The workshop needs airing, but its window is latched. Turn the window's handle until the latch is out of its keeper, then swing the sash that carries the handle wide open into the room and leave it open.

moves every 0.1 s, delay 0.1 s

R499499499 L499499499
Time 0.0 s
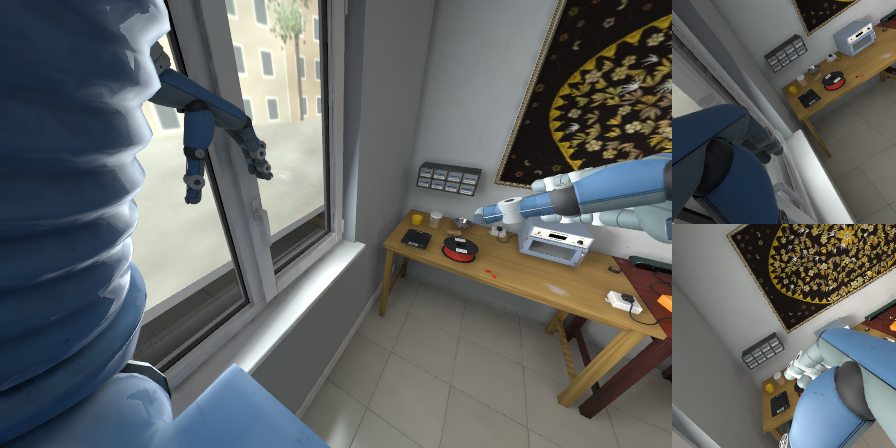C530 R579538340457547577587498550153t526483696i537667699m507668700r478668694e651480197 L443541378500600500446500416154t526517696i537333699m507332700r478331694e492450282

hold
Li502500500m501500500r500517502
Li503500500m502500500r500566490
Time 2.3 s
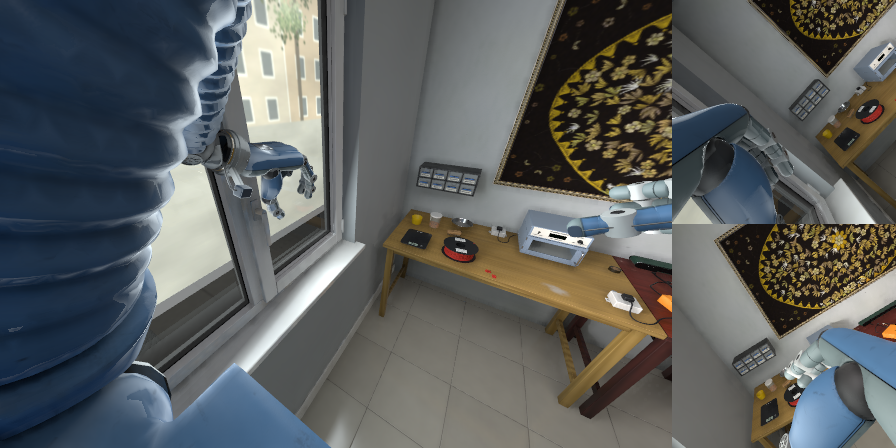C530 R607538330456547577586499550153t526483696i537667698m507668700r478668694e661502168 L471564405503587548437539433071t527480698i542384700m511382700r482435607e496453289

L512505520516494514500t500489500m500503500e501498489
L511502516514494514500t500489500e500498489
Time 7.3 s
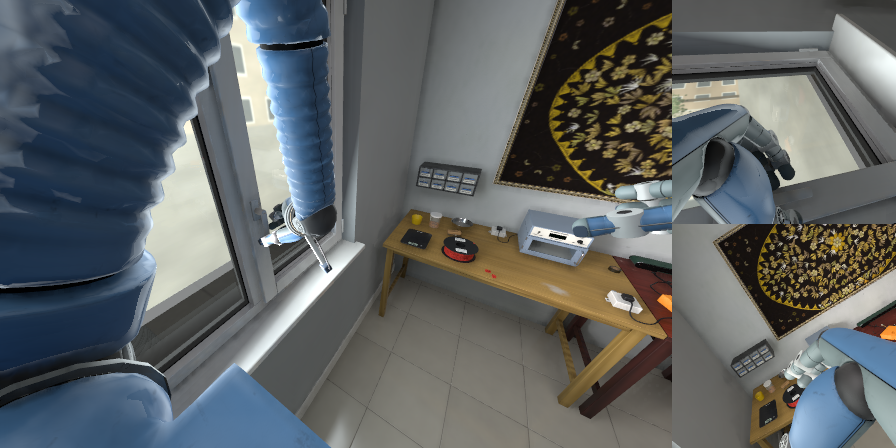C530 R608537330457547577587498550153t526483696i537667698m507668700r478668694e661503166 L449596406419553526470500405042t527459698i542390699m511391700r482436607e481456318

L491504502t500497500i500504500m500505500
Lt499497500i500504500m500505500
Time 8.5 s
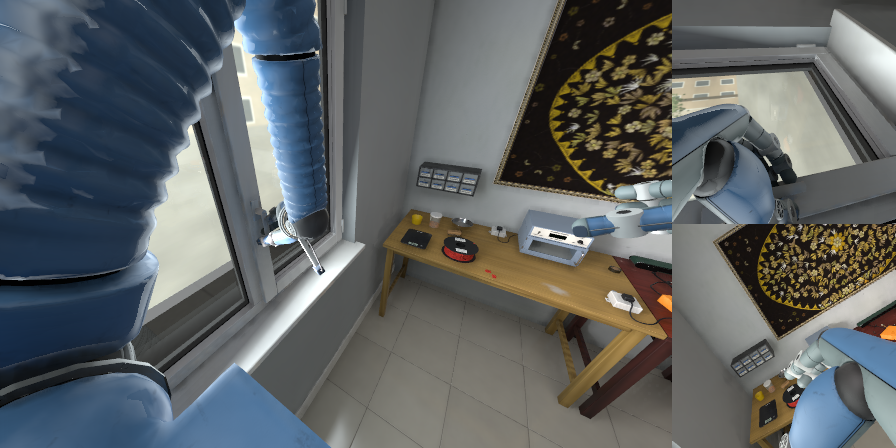C530 R608537330457547577587498550153t526483696i537667698m507668700r478668694e661503166 L445598407419553526470500405015t527446698i542399700m511410701r482436607e480457322

L499499498t500496500
Lt499496500
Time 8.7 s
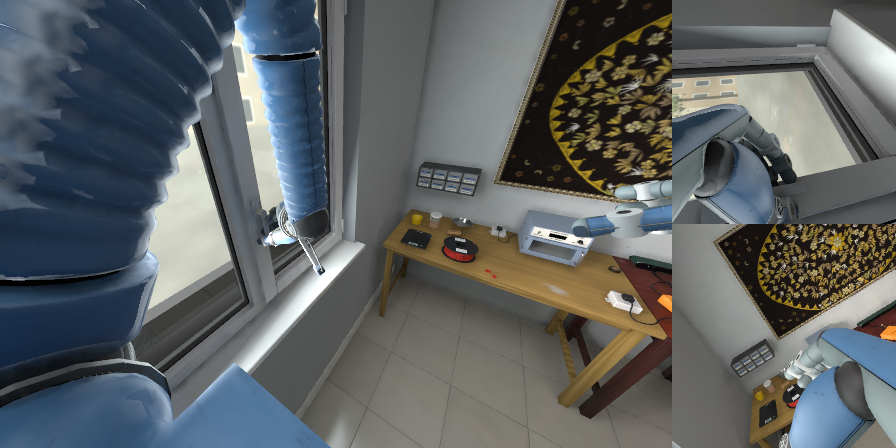C530 R608537330457547577587498550153t526483696i537667698m507668700r478668694e661503166 L446598407419553526470500405013t527443698i542399700m511409700r482436606e480457322

Lt499496500
Lt500496500
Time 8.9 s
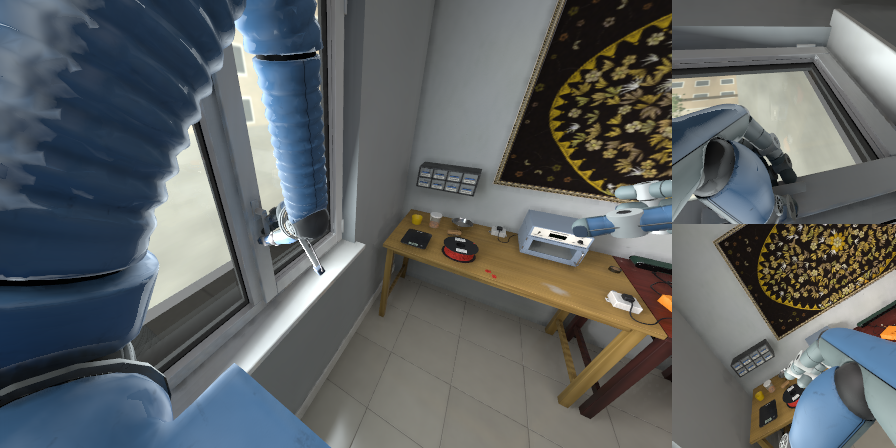C530 R608537330457547577587498550153t526483696i537667698m507668700r478668694e661503166 L446598407419553526470500405012t527441698i542399700m511408700r482436606e480457321

Lt500496500
L499498501502500499500t501497499i500503499m500503499r500500499
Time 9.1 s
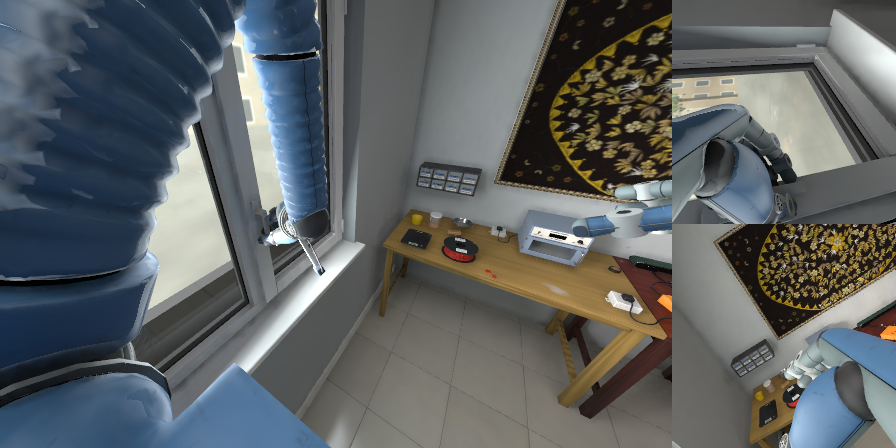C530 R608537330457547577587498550153t526483696i537667698m507668700r478668694e661503166 L446598407419553526470500405010t526439698i542398700m511408700r482436606e480457321

L501498504504500497500t501488496i499508498m500507497r500499496
L504497508508500494500t502480492i498511497m499511495r500500495
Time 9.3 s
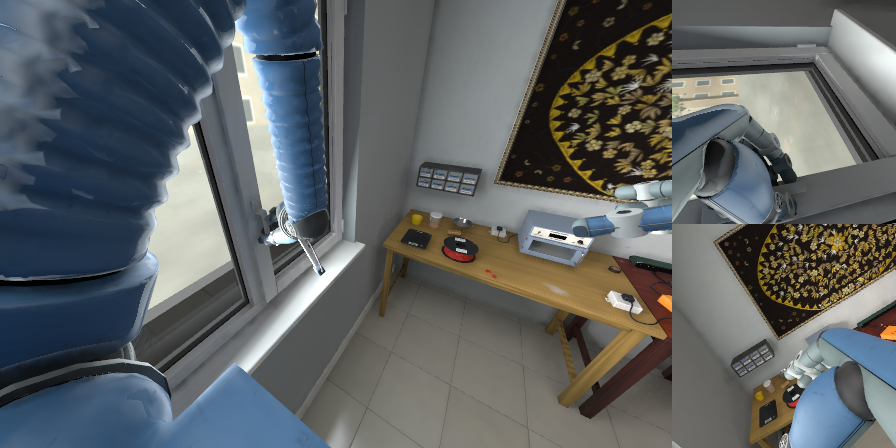C530 R608537330457547577587498550153t526483696i537667698m507668700r478668694e661503166 L446598407420553526470502405008t526438698i542401699m511409699r482435605e480457322

L507496512512500492500t503477491i498510497m499510495r500500495
L511493517515501490500t503475491m499509496r500500495
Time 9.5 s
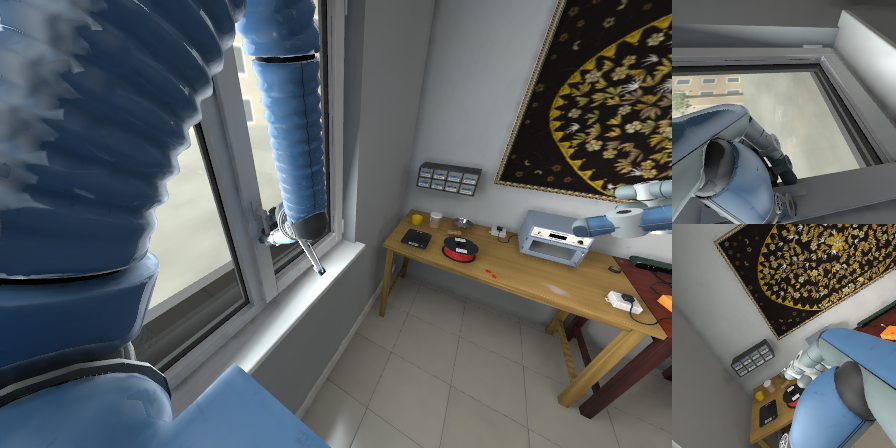C530 R608537330457547577587498550153t526483696i537667698m507668700r478668694e661503166 L446598408421555528470506405006t526440698i541404698m511412698r482435602e480458323

L514490522518501489500i500504499m500507497r500499496
R499499501 L516487525520501487500i500504499m500507496r500499496e499511518
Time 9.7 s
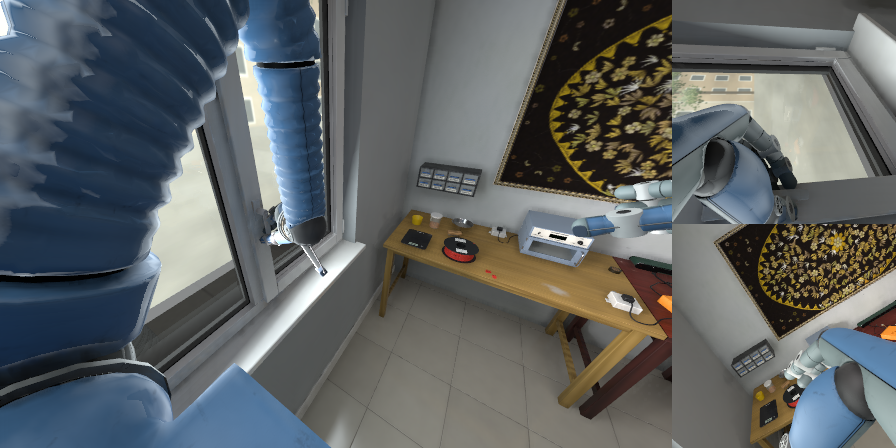C530 R608537330457547577587498550153t526483696i537667698m507668700r478668694e662503167 L448598410424556532471515405008t525445699i540409697m510414698r482435599e481459325

R500499502 L518485528522501487500r500499496e501512518
L518482528522501487500r500499496e503513517
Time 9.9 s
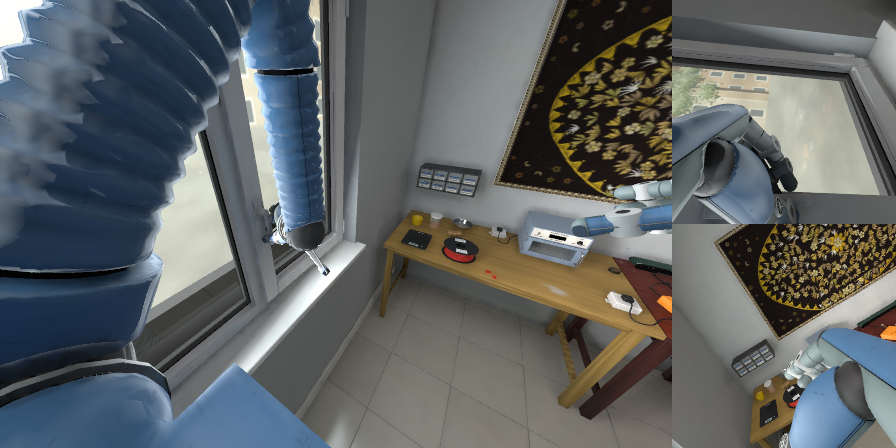C530 R608537331457547577587498550153t526483696i537667698m507668700r478668694e662503168 L450597413428558538473527408011t525450700i540411697m511415697r482434596e480460328

L517480525522501488500r500499496e506514516
L514478520522501488500r500499496
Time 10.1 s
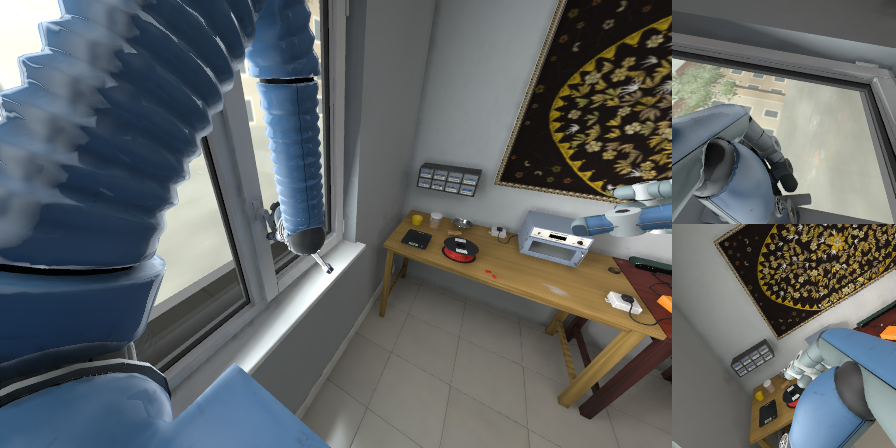C530 R609537331457547577587498550153t526483696i537667698m507668700r478668694e662502168 L452595417432559544476539411011t525451701i540412696m511416696r482433594e480462331

L512477516523501487500r500498497
L509476513523501487500
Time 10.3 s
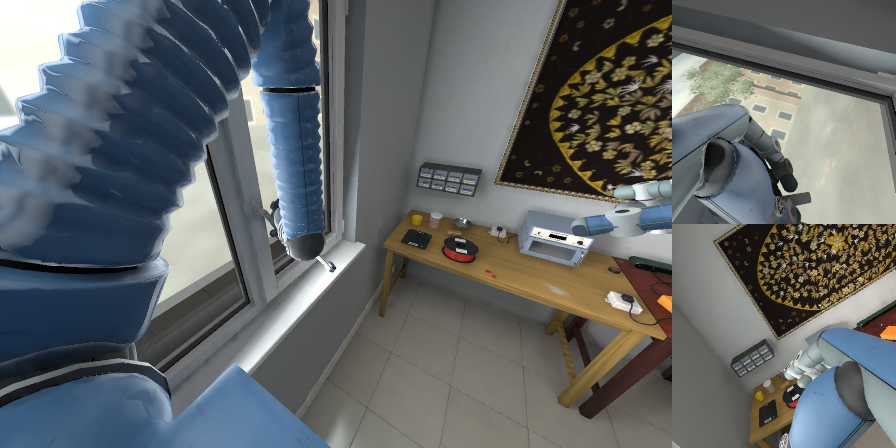C530 R609537330457547577587498550153t526483696i537667698m507668700r478668694e662502167 L453594419436558551479550416011t526451701i540412696m511417696r482432591e481464333

L509475513523501488500
L508474512523501488500
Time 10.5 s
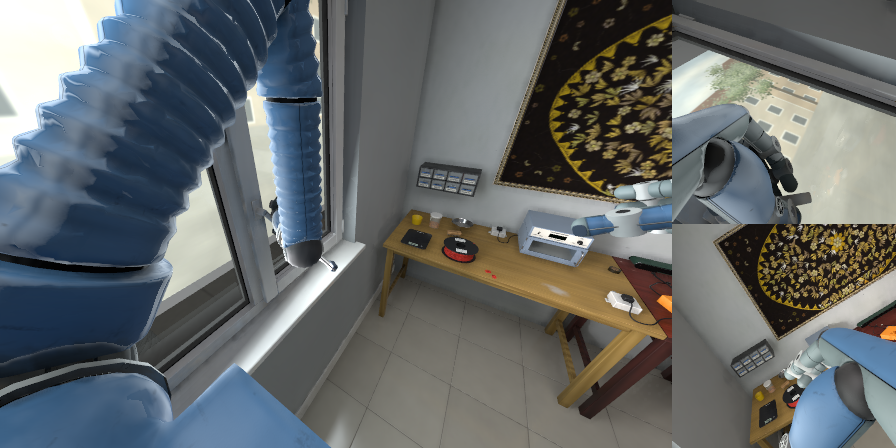C530 R608537330457547577587498550153t526483696i537667698m507668700r478668694e662502167 L454592420441557558483562423011t526452701i540412696m511417696r482431590e481467336

L508473511523500488500
L507472509523500488500
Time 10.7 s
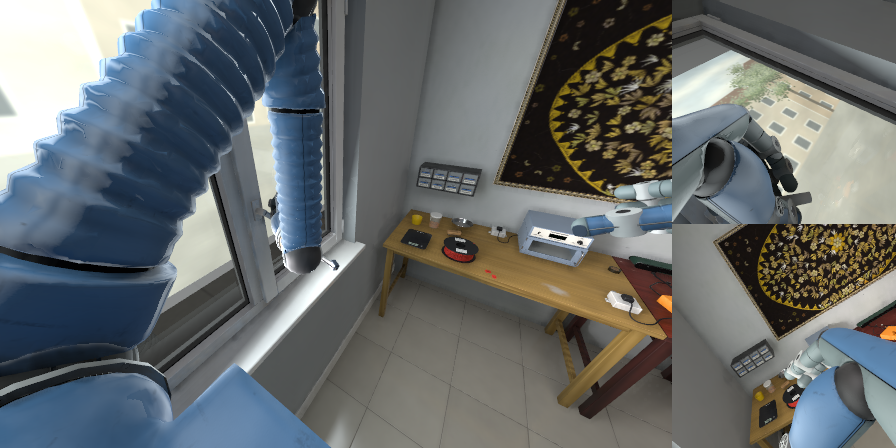C530 R608537330457547577587498550153t526483696i537667698m507668700r478668694e662502166 L455589422445554564488571431011t526452701i540412696m511417696r482431590e483470338

L506471507523500488500e511518512
R500499497 L505471505523500488500e521519506
